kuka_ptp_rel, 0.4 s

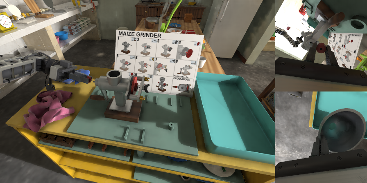R joints 134 78 -121 103 -79 96 -91, 393 -408 235, 6 2 -100, 90 43 6, 2. L joints 75 54 -94 48 -13 90 -84, 508 298 148, 1 -96 -28, 91 12 -40, 27. Torso joints 431. Base. Camera 122 15 471, 73 13 -67, 18 -98 0

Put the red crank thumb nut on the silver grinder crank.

R: PTP_REL {A1 0.04, A2 0.01, A3 0.02, A4 0.08, A5 0.00, A6 0.03, A7 0.07}
R: GRIP(0.4)
L: PTP_REL {A1 -4.55, A2 1.81, A3 -0.52, A4 2.67, A5 12.50, A6 3.76, A7 0.07}
L: GRIP(0.4)
